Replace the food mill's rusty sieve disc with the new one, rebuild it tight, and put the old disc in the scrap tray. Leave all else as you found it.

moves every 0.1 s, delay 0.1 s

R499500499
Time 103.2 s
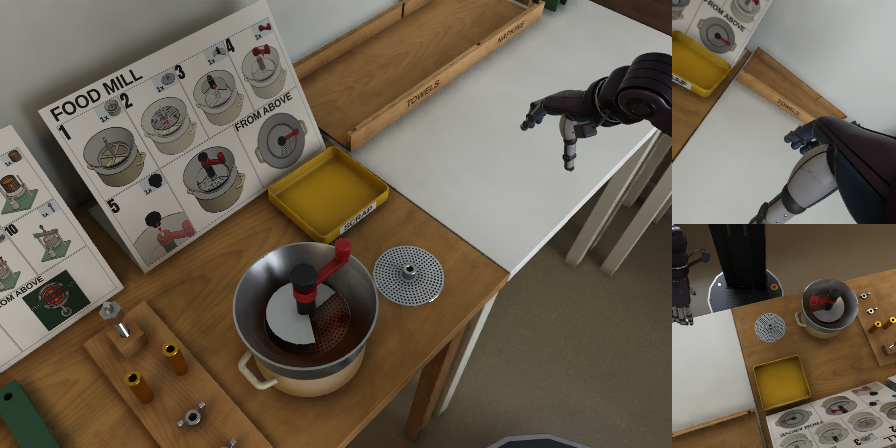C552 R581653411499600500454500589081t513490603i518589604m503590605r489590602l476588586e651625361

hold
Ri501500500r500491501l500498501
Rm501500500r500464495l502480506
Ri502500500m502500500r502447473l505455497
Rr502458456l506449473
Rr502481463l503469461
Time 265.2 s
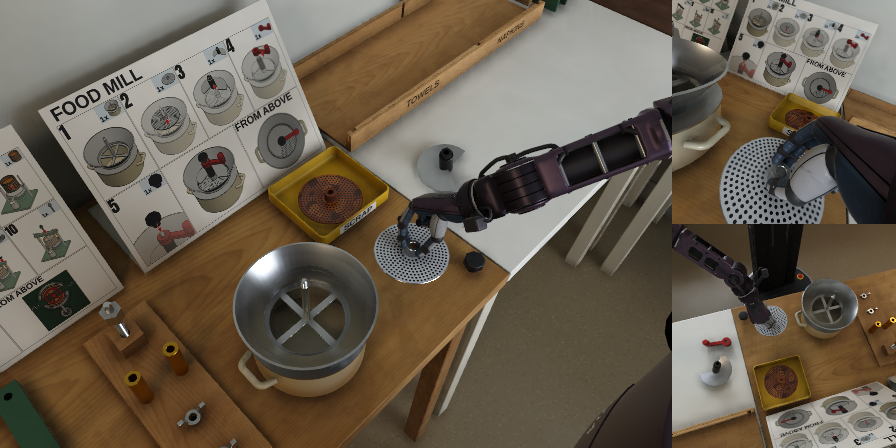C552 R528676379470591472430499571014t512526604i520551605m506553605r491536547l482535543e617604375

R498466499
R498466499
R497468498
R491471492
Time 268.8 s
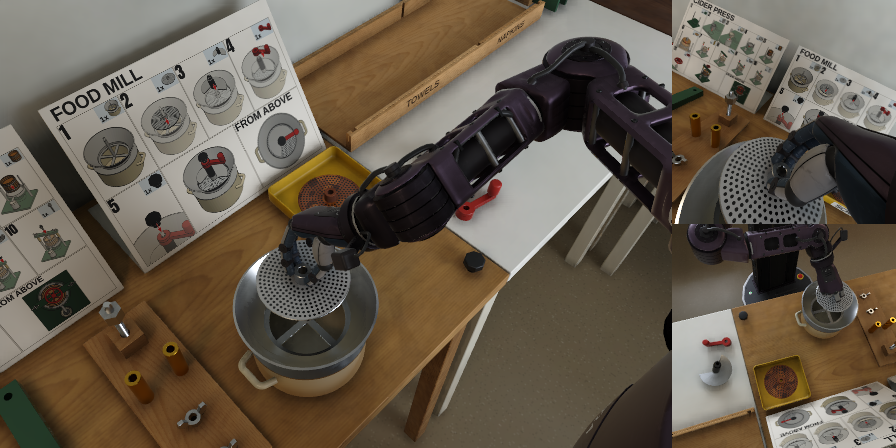C552 R488647347475594478430498571014t513526604i521551605m505553605r491536547l482535543e569602382

hold
hold
hold
R500499498
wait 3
R500501498
R500502498
R500504499
R500504499
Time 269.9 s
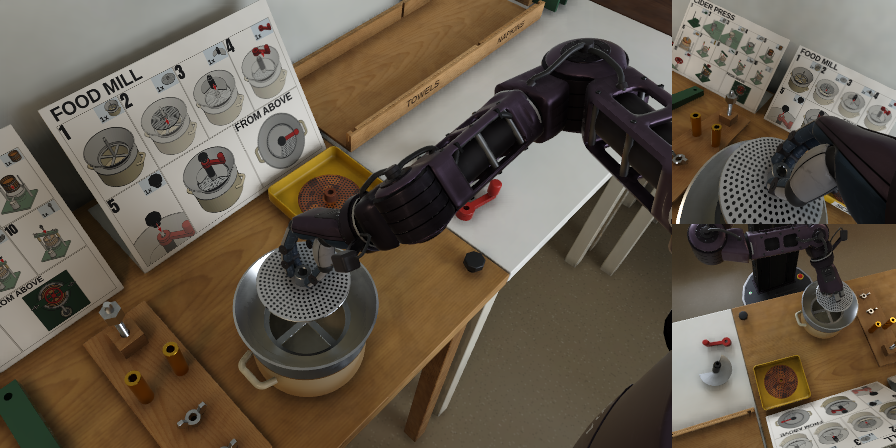C552 R488647347475594478430498571014t513526604i521551605m505553605r491536547l482535543e569603382

R500504499
R500503498
hold
hold
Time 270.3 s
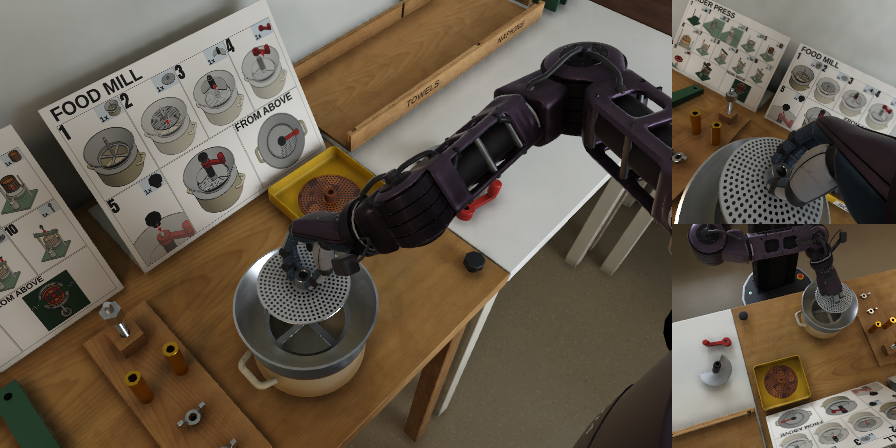C552 R488649347475594478430498571014t513526604i521551605m505553605r491536547l482535543e569604381

hold
R500500499
R499502499
R500503499
R500503499
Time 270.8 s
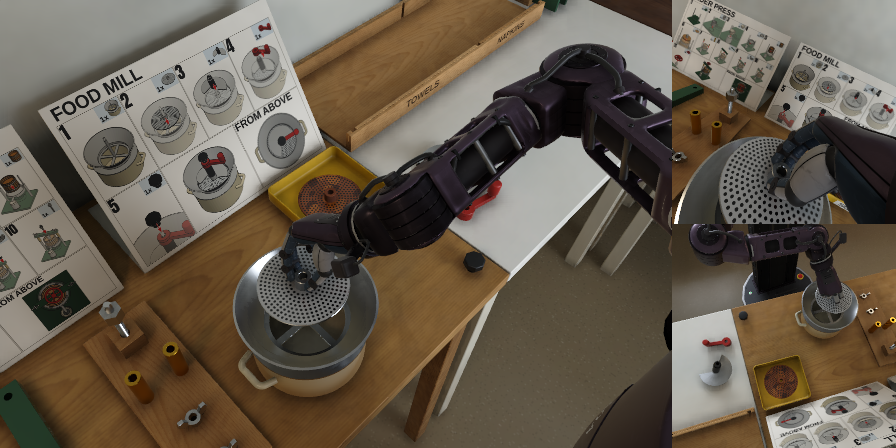C552 R488650347475594478430498571014t513526604i521551605m505553605r491536547l482535543e569604381

R500503499t502513496m500490495
R500503499
R500503499
R500503498
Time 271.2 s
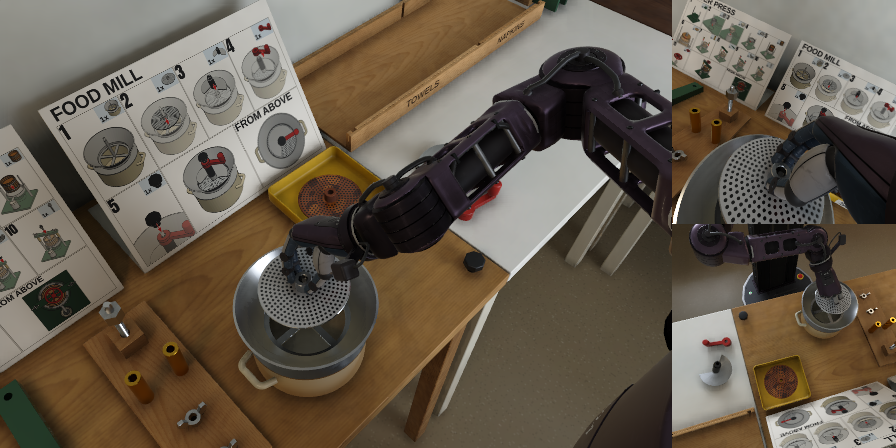C552 R488651347475594478430498571014t513526604i521551605m506553605r491536547l482535543e569605381

R500503498
R500503498
hold
hold
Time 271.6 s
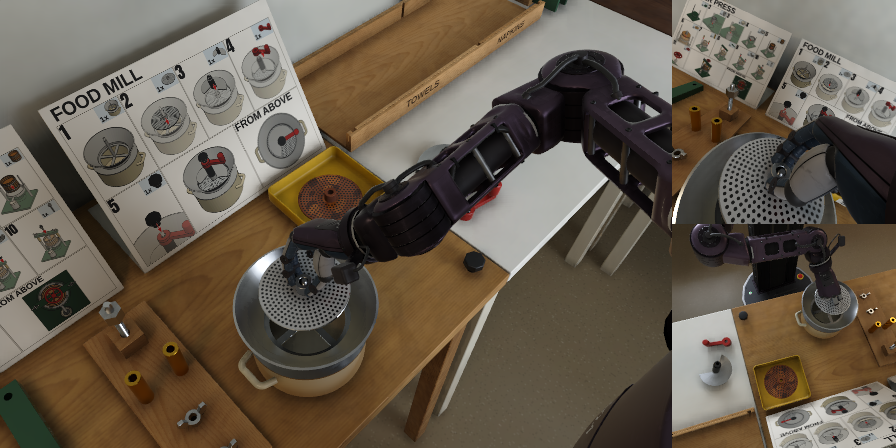C552 R488653347475594478430498571014t514526604i521551605m506553605r491536547l482535543e569606381

hold
R500500499
R500502499499500501500
R500503500
R500503500499500501500i499496499m499491496
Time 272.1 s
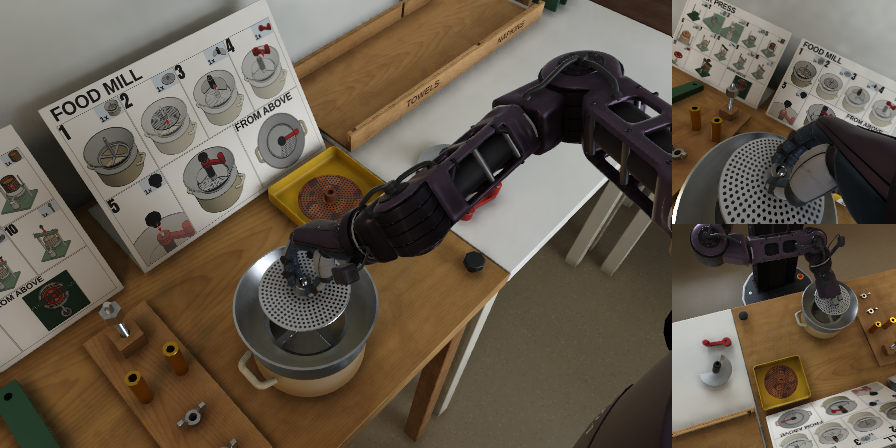C552 R488653347474594477430498571014t514526604i521551605m506553605r491536547l482535543e570607381

R500503499499500501500
R501503499499500501500
R501504499499500501500
R501504499499500501500
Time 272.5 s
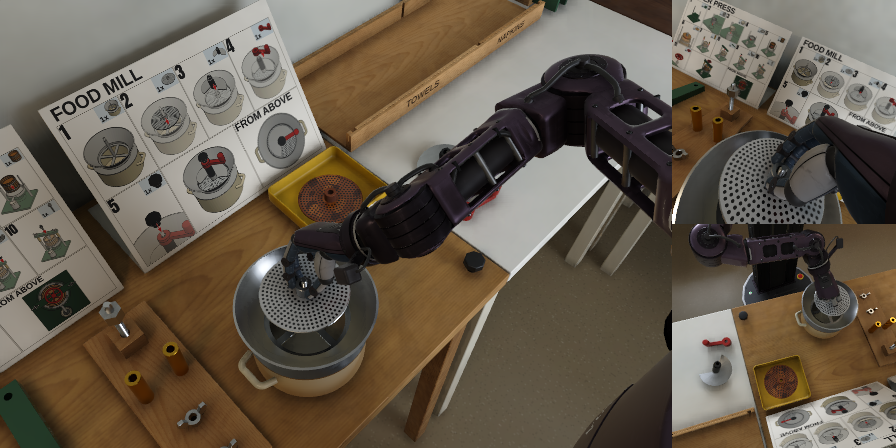C552 R488655347473593475430498571014t514526604i520551605m505553605r491536547l482535543e571608381

R501507499
R500509499
R500511499
R500510499t499514496
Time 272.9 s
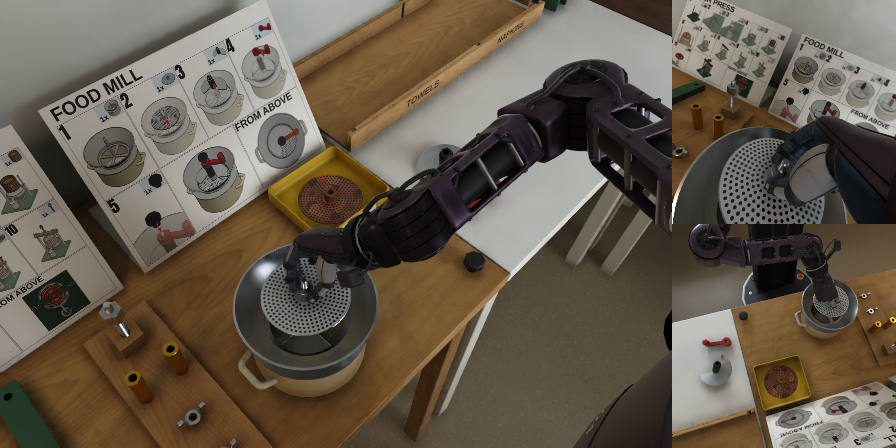C552 R489658347472593475430498571014t514526604i520551605m505553605r491536547l482535543e572610380

R500510499
R500510499
R499510499
R500510499e499502499
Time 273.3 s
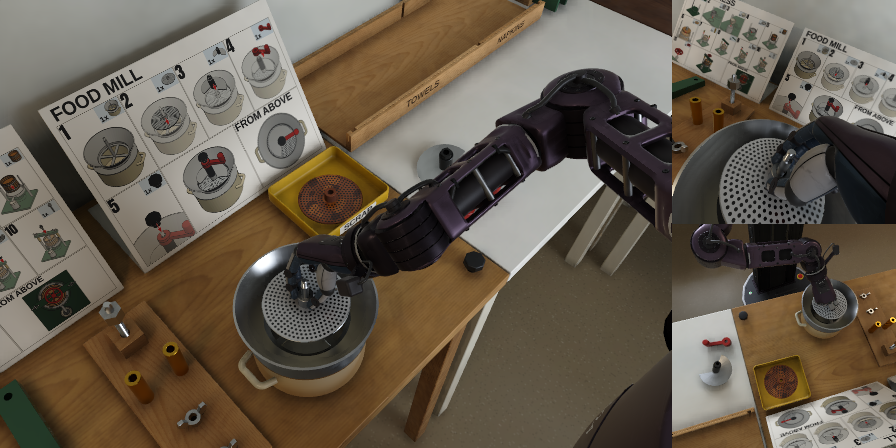C552 R488662347472593475429498571014t513525604i520551605m505553605r491536547l482535543e572613380

R500511499
R500511499
R500511499
R500510499
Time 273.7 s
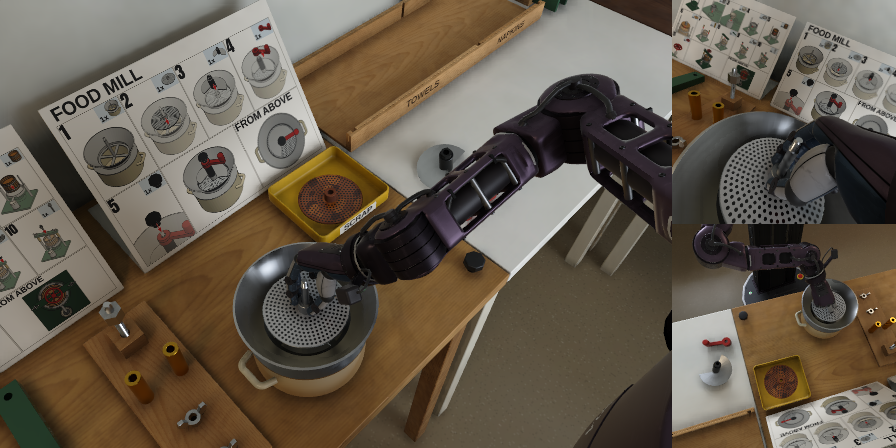C552 R488667347472593475430499571014t513525604i520551605m505553605r491536547l482535543e572614379

R500506499
hold
hold
hold
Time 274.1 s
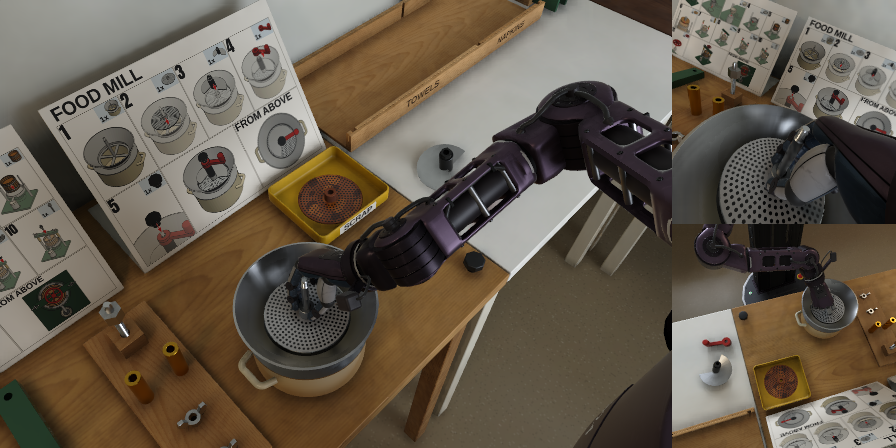C552 R488669347472593475430498571014t513525604i520551605m505553605r491536547l482535543e572615379

R500501499
R500502499
R500503499
R500503499
R500503499
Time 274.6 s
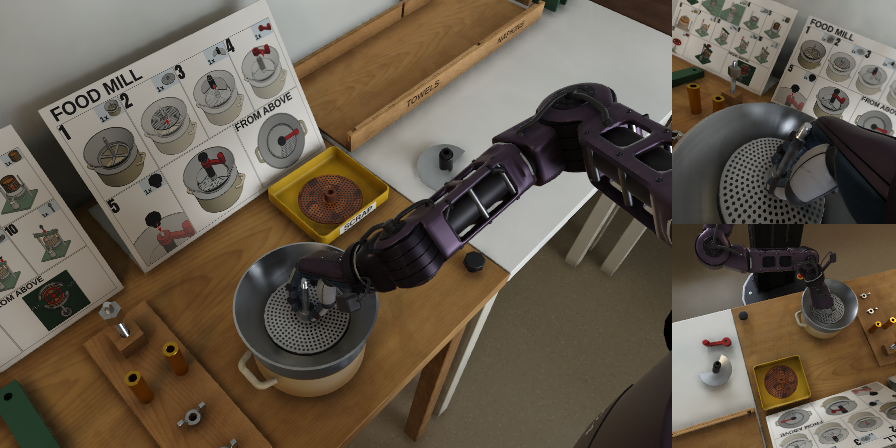C552 R488670347472593475430498571014t513525604i520551605m505553605r491536547l482535543e572616378

R500502499
R500502499
R500503499
R500503499
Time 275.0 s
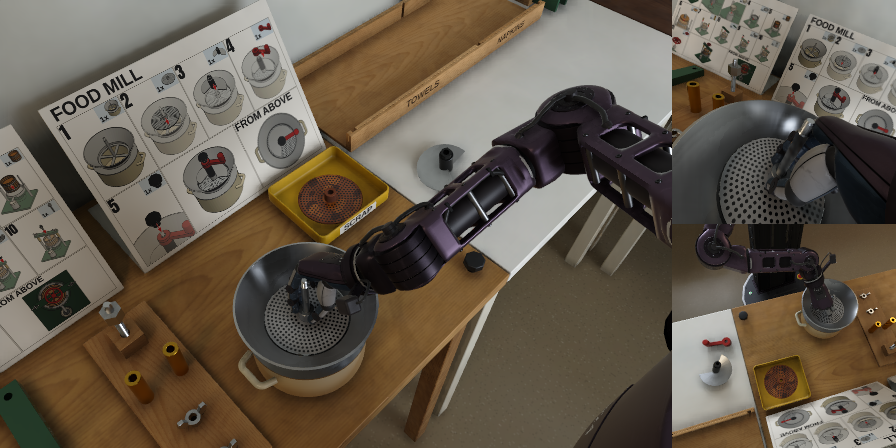C552 R488671347472593475430498571014t513525604i520550605m505553605r491536547l482535543e572616378

R500503499
R500502499
R500502499
hold
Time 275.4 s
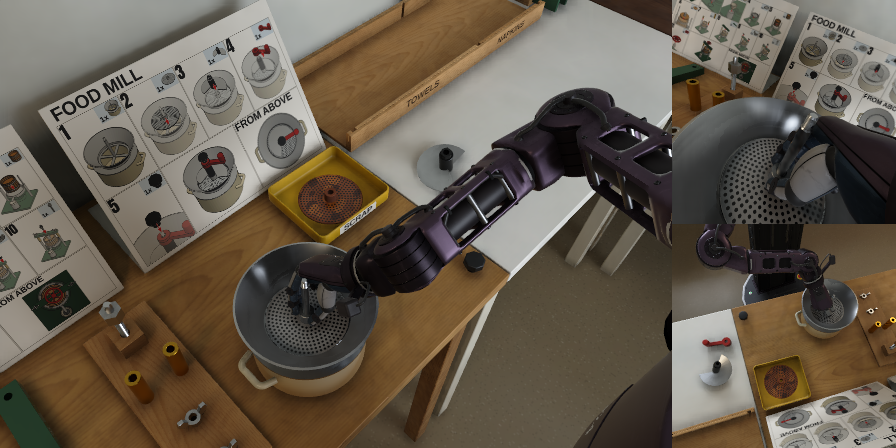C552 R488673347472593475430498571014t513526604i520551605m505553605r491536547l482535543e572617378

hold
R500500499t501511497i499497499m500493497
R500499499t500504499i500499500m500498499
Rt500499500i500501500m500501500
Rt500497500i500503500m500503500
Rt500495500i500505500m500505500
Rt500487500i500513500m500513500r500500503l500499503
Rt500490500m500509500r500499503
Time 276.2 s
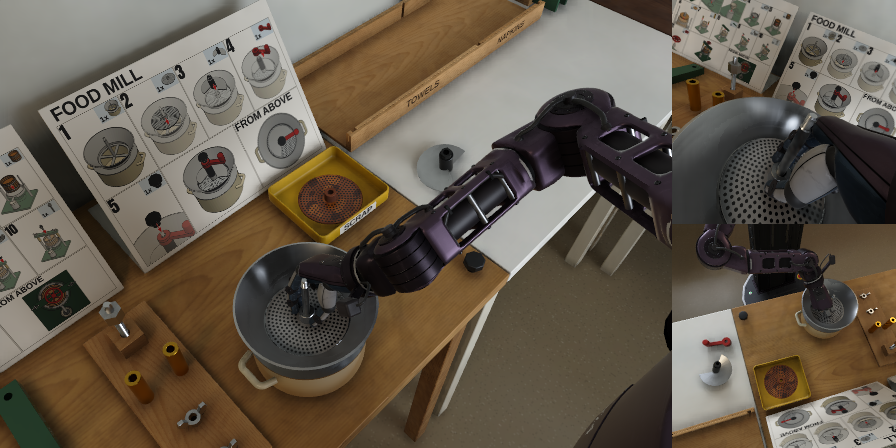C552 R488673347472593475430498571020t513522605i520554605m505556605r491536547l482535543e572617378

Rt500494500r500498506l500499503
Rm500501500
Rr500500503l501498503
Rr500500502
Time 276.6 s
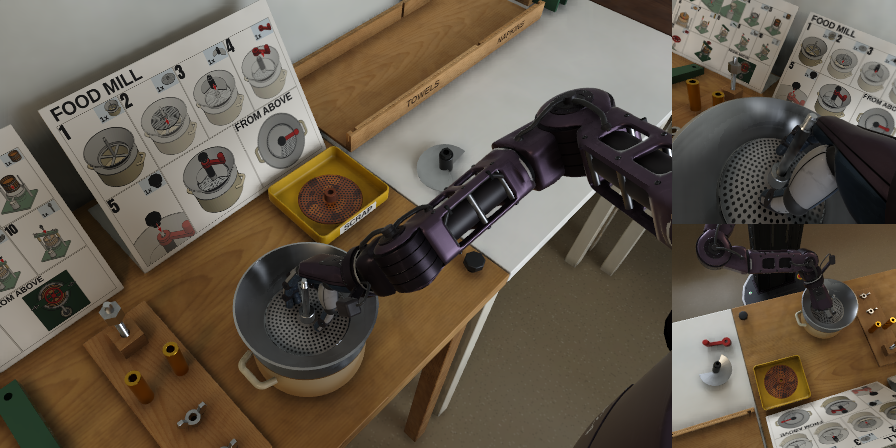C552 R488673347472593475430498571040t513513605i520565605m505565605r491534553l481534547e572617378

Rl501499502
Rr500500501l500500501
Rr500500501l500500501
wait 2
R500493499t500497500i499503500m500503500
R500487500
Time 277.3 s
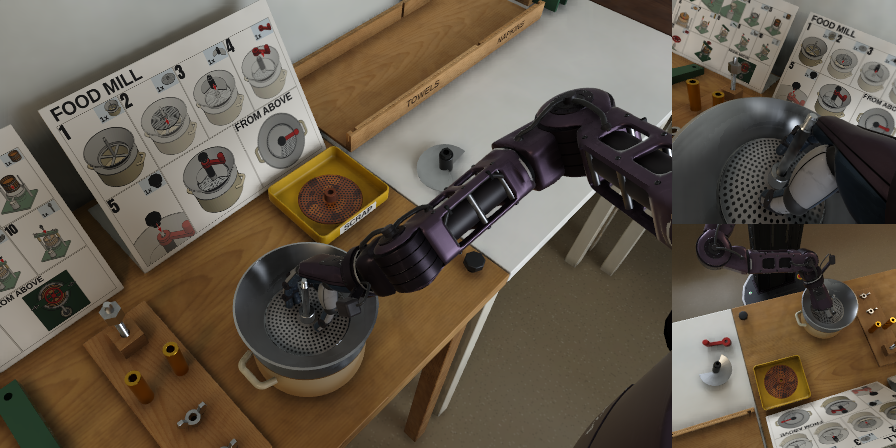C552 R488672347472593475430498571040t513513605i520565605m505565605r491534555l482532550e572617378

R501483500
R501481500
R501475499e499484505
R501470498
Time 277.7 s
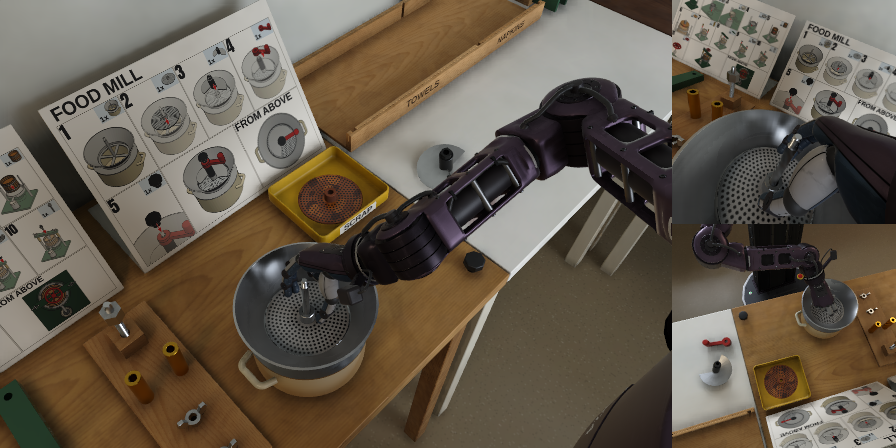C552 R489664348472593475430498571046t513510605i519568605m505568605r491534555l482532550e573613380

R501466499
R500465499
R500465499
R500468498
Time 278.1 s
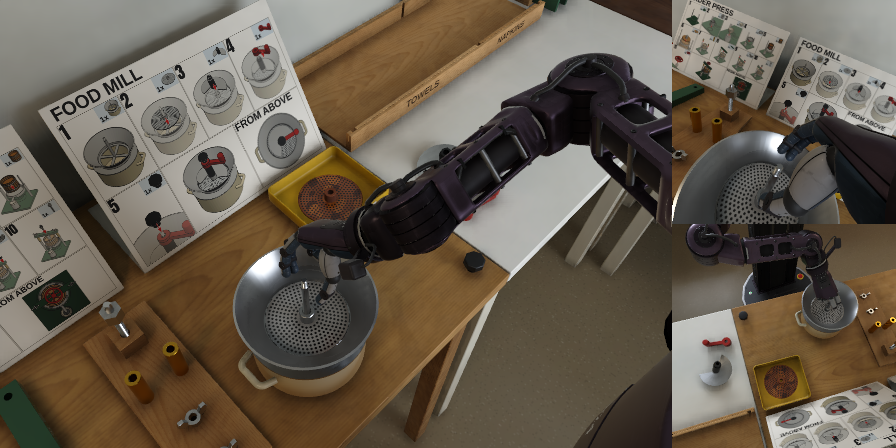C552 R489650348472593475430498571046t513510605i519568605m505568605r491534555l482532550e572605382

R500479498
hold
hold
hold
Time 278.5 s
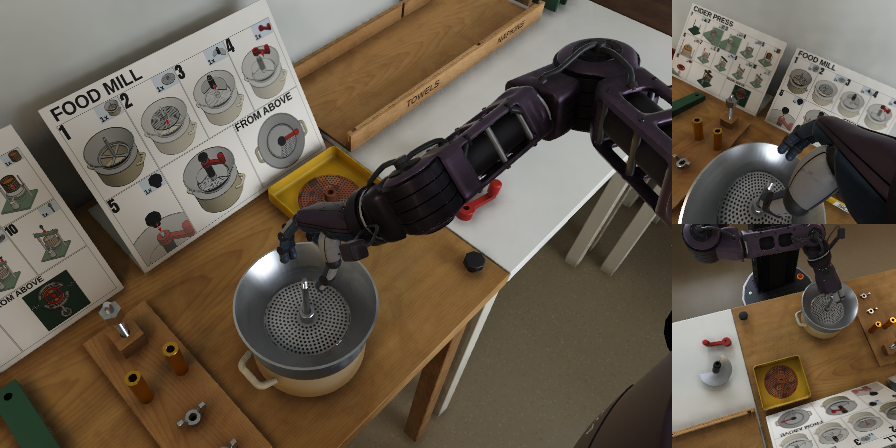C552 R489645347472593475430498571046t513510605i519568605m505568605r491534555l482532550e572603382

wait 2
R509500512501500498500e513492503
R518500525503500497500e527488505
R524499531504500496500
R525500530504500496500
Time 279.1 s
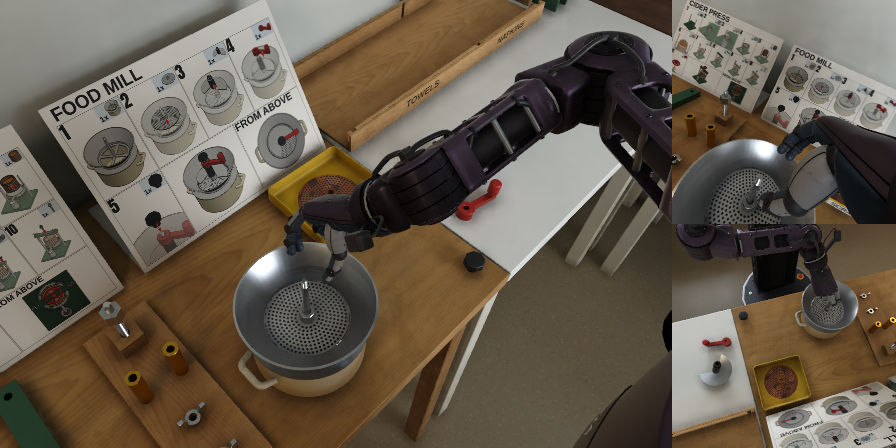C552 R494645354475594477430499571046t513510605i519568605m505568605r491534555l482532550e580599384

R524500530503500496500
R523500531504500495500
R522503532505500494500
R521508532506500494500
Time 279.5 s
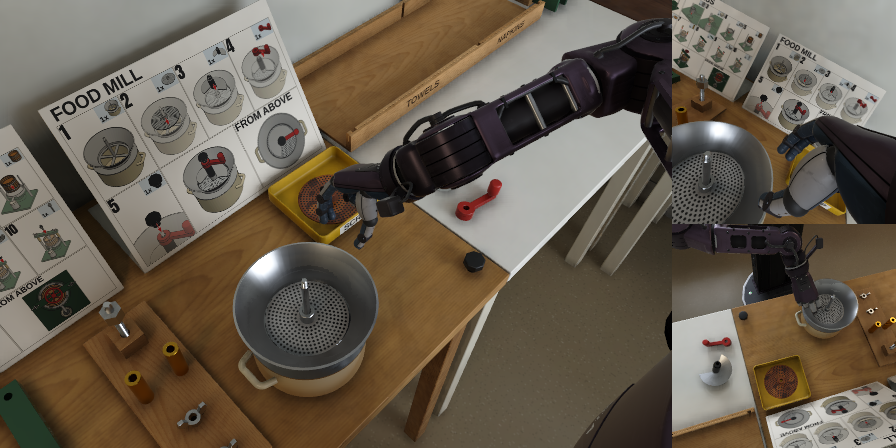C552 R502646365480596481429499571046t513510605i519568605m505568605r491534555l482532550e590597384

R521510531506501494500
R521510531506501493500
R520510531507500493500e516493498
R520510530507500493500e514496497
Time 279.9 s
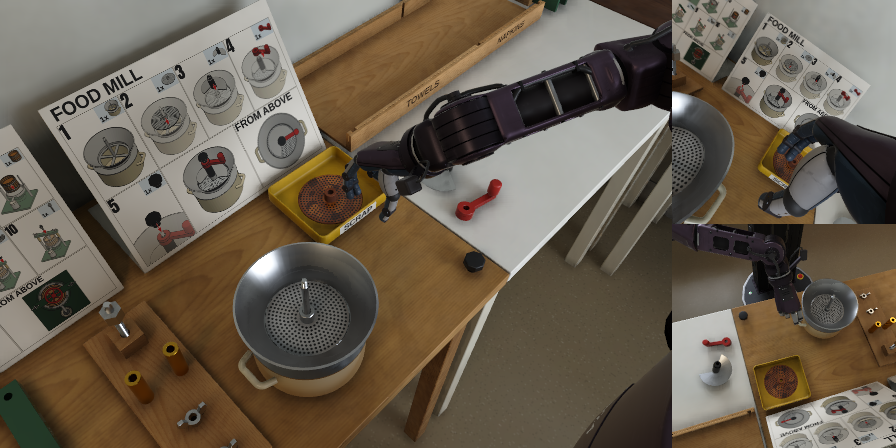C552 R512650380489599490430500571046t513510605i519568605m505568605r491534555l482532550e599595383

R520509530507500494500e514496497
R521510530506500493500e512498497
R520510531506500493500
R520509532507500494500
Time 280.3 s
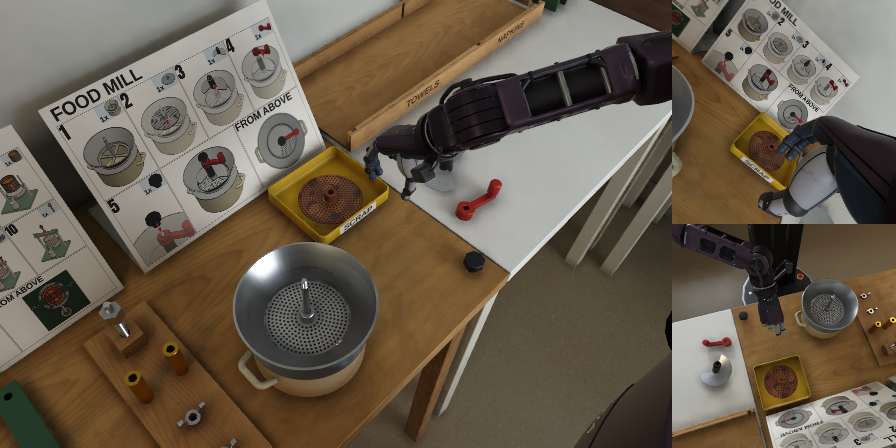C552 R519653391497600498429499571046t513510605i519568605m505568605r491534555l482532550e603594382

R520509532507500494500
R521508532507500493500
R520508531507500493500
R520510531507501494500
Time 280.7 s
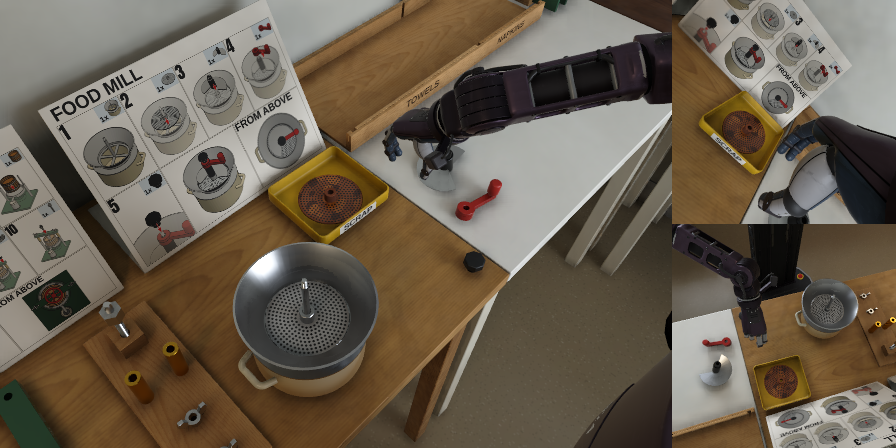C552 R528657405506600506429500571046t513510605i519568605m505568605r491534555l482532550e607595381

R520514531507501495500
R521518531508501497500
R521520530508500498500
R521520529508500498500
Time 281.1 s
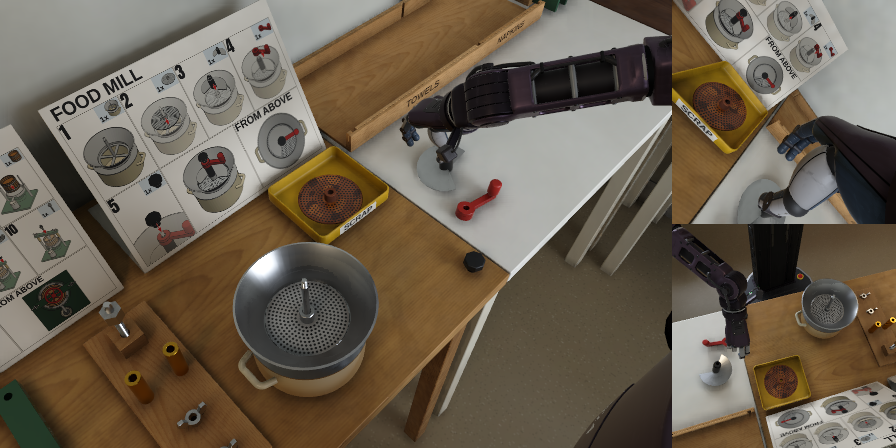C552 R537663420513598517430497571046t513510605i519568605m505568605r491534555l482532550e609597380

R521520528508500497500
R521520526508500498500
R515521518506500499500
R509521510e494507501
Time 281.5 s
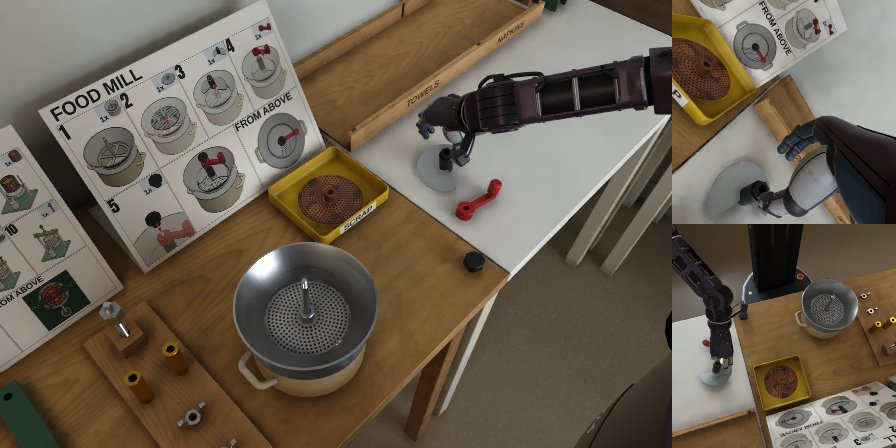C552 R545671431515595527430492570046t513510605i519568605m505568605r491534555l482532550e610600379

R505521506e492506502
R504520505t500501500
R503518504t500506499i500497500m500498500
R503515504t500503500i500498500
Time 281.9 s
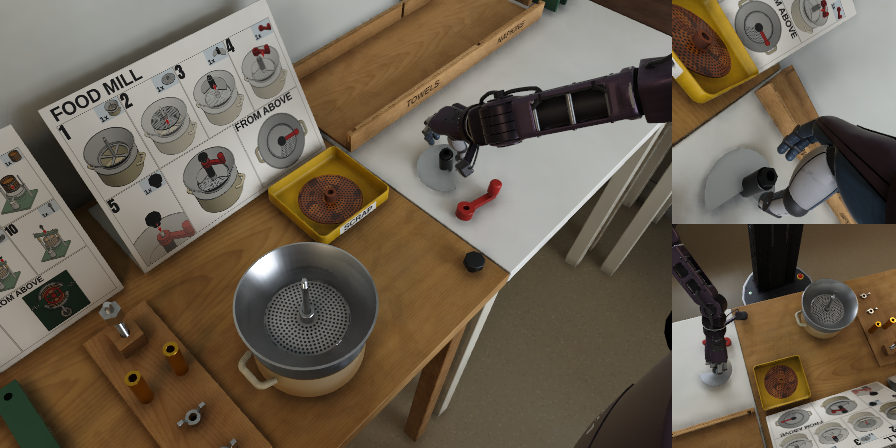C552 R547679434516595528429491570046t513510605i519568605m505568605r491534555l482532550e607602380

R502513504t500506500i500497500m500498500
R501512503t500499500i500499500
R501507501
hold
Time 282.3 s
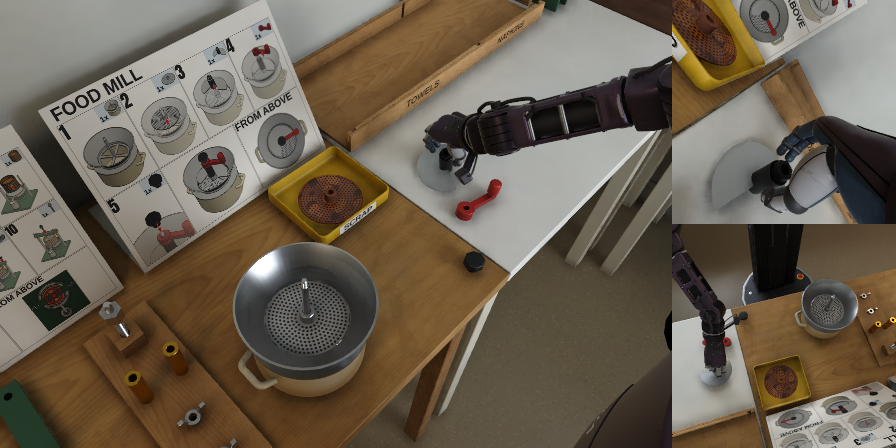C552 R548685436516595528430491570039t513515604i519565605m505566605r491534555l482532550e604605380

R500500499
hold
hold
Rt500505500i500495500m500496500
hold
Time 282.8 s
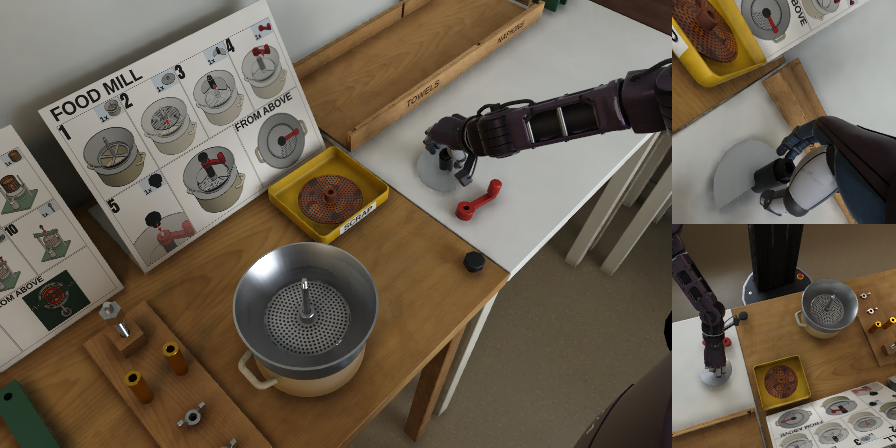C552 R549686436516595528430491570040t513513604i519565605m505566605r491534555l482532550e604605380

Rm500496500
Rt500504500i500496500m500496500
Ri500496500m500496500
Rt500503500i500496500m500496500
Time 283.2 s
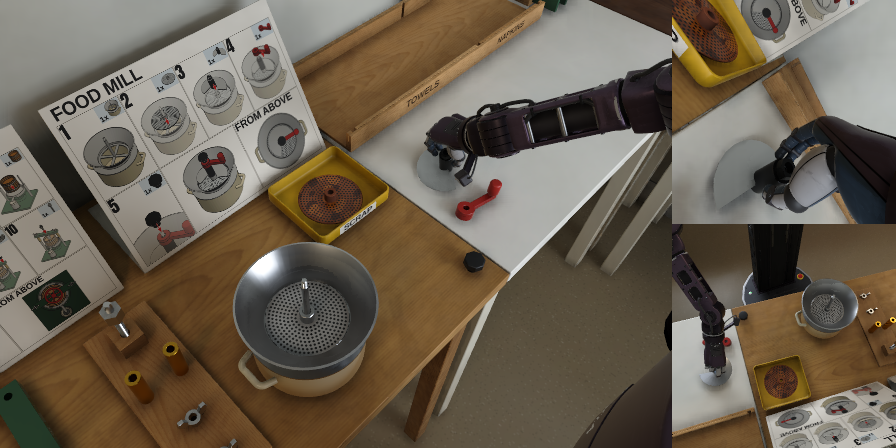C552 R549686436516595528430491570027t513519604i519558605m505560605r491534555l482532550e604605380

Rt500504500i500496500m500496500
Ri500496500m500496500
Rt500504500i500496500m500496500
Rt500499500i500501500m500496500
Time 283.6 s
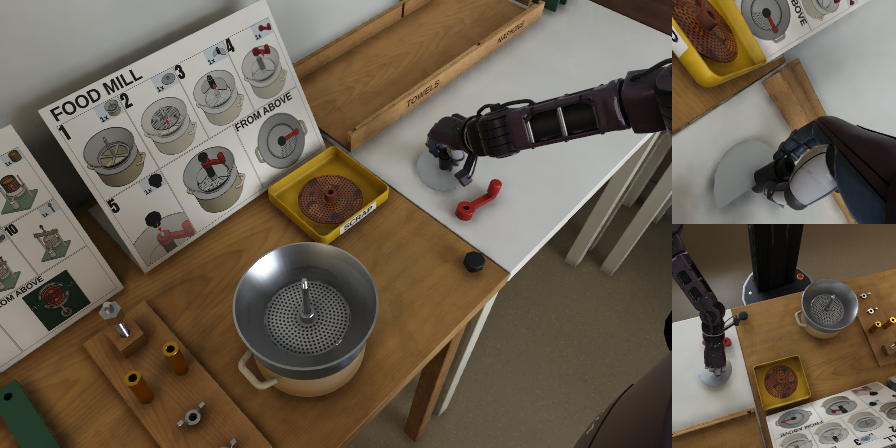C552 R549686436516595528430491570021t513521605i520555605m505555605r491534555l482532550e604605380

Rt500501500i500499500m501500500
Rt500506498i500497499m500499499
Rt501510498i500495499m500498499r500500497l501501498
Rt500507498i500497499
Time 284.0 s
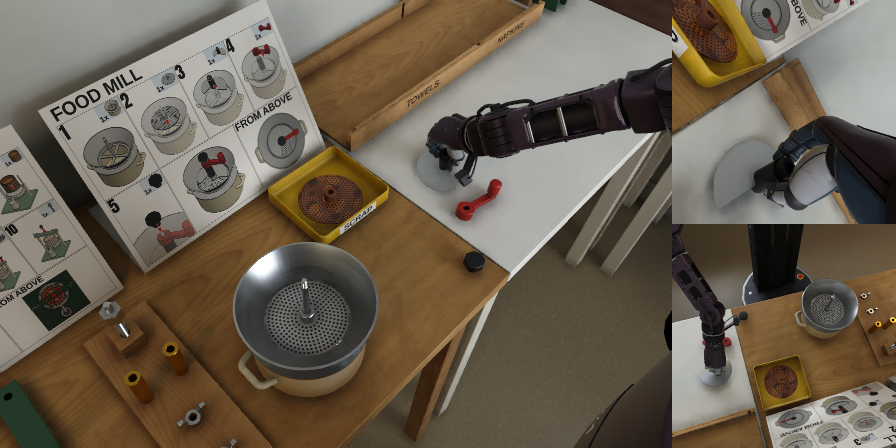C552 R549686436516595528430491570020t513522604i520555605m505555605r491534555l482533549e604605380

Rt500507499i499496499
Rm500497499r500500498l500500498
Rr500500498
Rr500500498l500500498
hold
Rt501507498r500501498l501501498
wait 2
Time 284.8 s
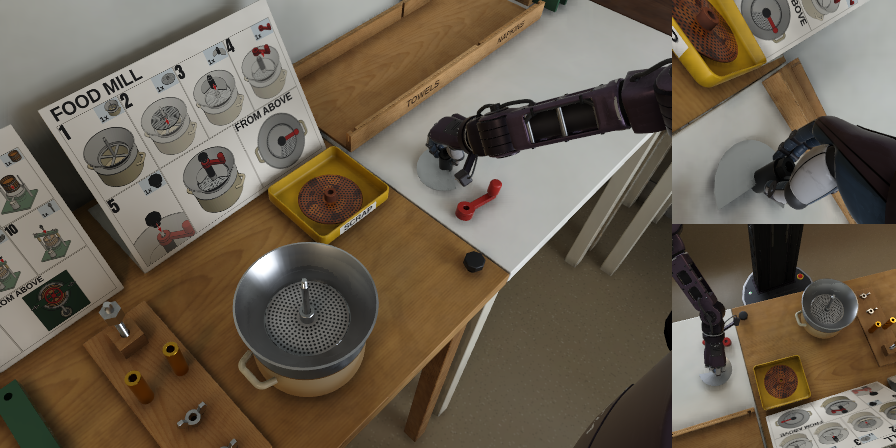C552 R549686436516595528430491570020t513522604i520555605m505555605r492534549l482534544e604605380

hold
Rt501508499i499495499m500496499r500501499
R500498499t502513497i499492498m500494498l500500499
R500495499t502514497r500501498
R500491499t502515496i499491498m500493498l500501499
R500489499t501515496
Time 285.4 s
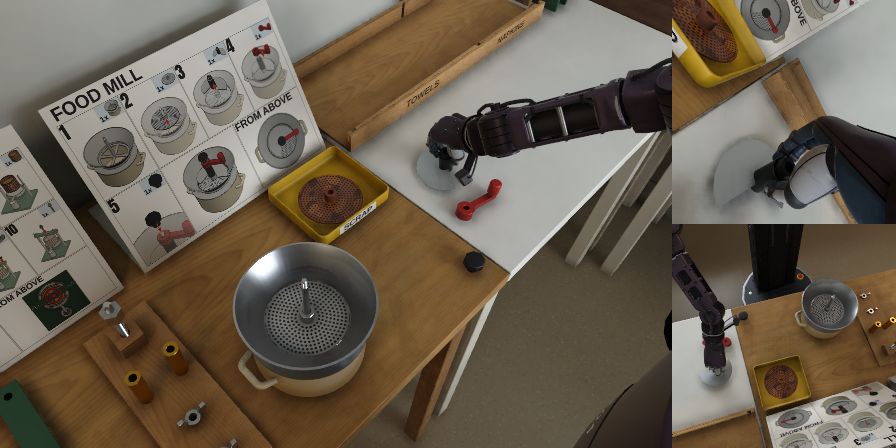C552 R549685436516595528430491570019t513523604i520554605m505554605r492535548l482534544e605605380

R500488499
R500485499t501516495i498491497m499492496r500501499
R499481499t501518494i498490496m499491496
R499479499t502520493i498489496
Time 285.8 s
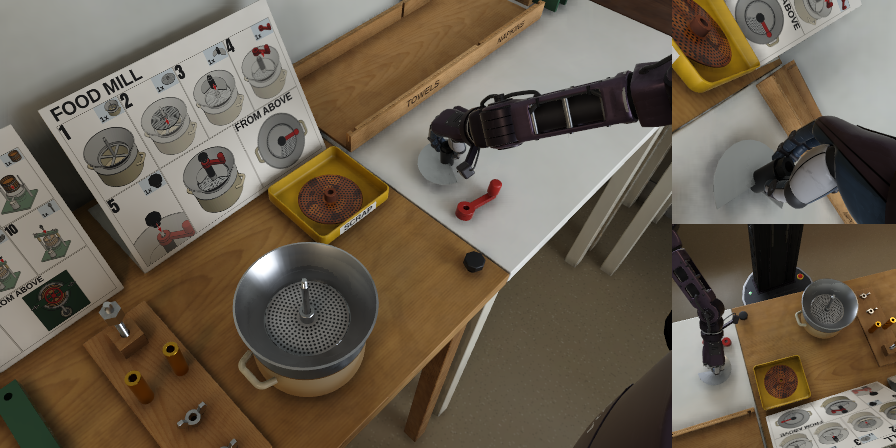C552 R549681436516595528430491570018t513523605i520554606m505554605r492536547l482535543e607603380

R499479499t502521493m500491496
R500486499
hold
hold
